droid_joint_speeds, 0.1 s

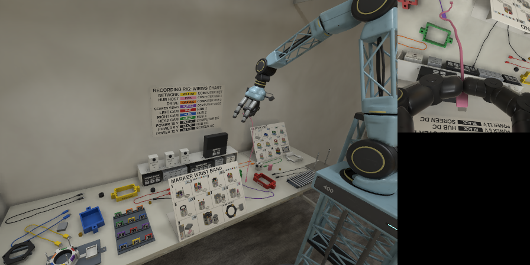R joints 91 13 4 112 12 50 -111, 131 -581 1305, 17 -9 -98, 95 29 14, 0, tips 0 -13 158, 30 95 177, 0 8 160, -30 94 176. Torso joints 690. Base. Camera 896 220 1636, -44 -81 -39, -88 46 5

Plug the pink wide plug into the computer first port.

[0.00, 0.00, 0.00, 0.00, 0.00, 0.00, 0.00, 1.00, 0.000, 0.000, 0.000, 0.000, 0.000, 0.000, 0.000, 0.000, 0.000, 0.000, 0.000, 0.000, 0.000, 0.000, 0.000, 0.00]
